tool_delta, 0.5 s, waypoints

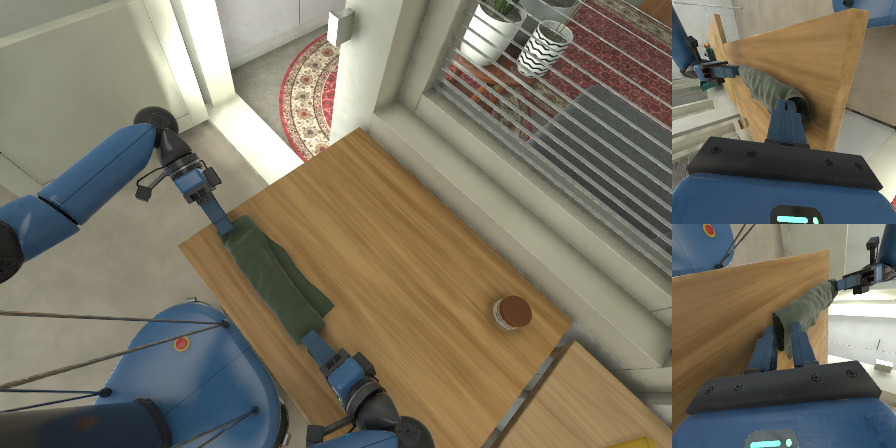R 22 647 69, -55 54 64, -35 -84 41, 24. L -166 643 295, 54 54 -64, -17 82 55, 2. Base. Camera 679, 9 90 43, 100 -9 0

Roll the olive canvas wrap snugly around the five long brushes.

L503501495500500500498
